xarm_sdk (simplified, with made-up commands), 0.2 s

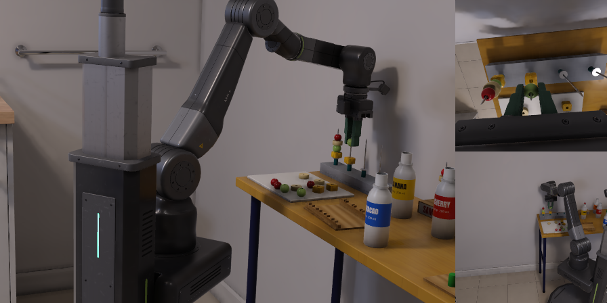R 583 -286 935, 0 0 -100, -65 -76 0, 23. Base. Camera -1405 -838 1352, 88 41 -22, 43 -90 4
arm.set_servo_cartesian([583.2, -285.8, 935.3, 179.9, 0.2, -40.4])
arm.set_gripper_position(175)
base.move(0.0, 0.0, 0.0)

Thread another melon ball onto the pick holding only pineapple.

arm.set_servo_cartesian([583.2, -286.1, 920.3, 179.9, 0.1, -40.4])
arm.set_gripper_position(132)
base.move(0.1, 0.0, 0.0)
